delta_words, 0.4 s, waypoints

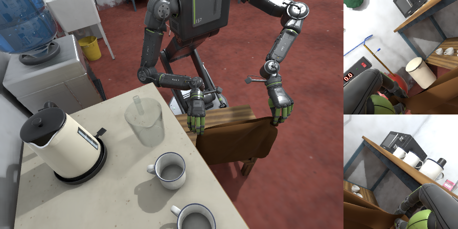R 52 662 456, -4 80 -60, -8 -60 -79, 0, tips 14 45 121, 20 59 126, 4 55 125, -12 49 122, -28 51 109. L 379 659 487, 5 92 -40, -10 40 91, 0, tips 13 -48 121, 24 -57 127, 4 -57 127, -13 -48 122, -27 -49 110. Camera 1375, -9 76 65, 99 12 0

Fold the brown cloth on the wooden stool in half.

R left 16 down 31 away 85 tipaway 13 ccw 1 tipright 1t505527485i500475489m500489495r500501500l500500500 L left 16 down 32 away 85 tipaway 7 tipleft 1t507473484i495526488m501514493r500499500l500499500
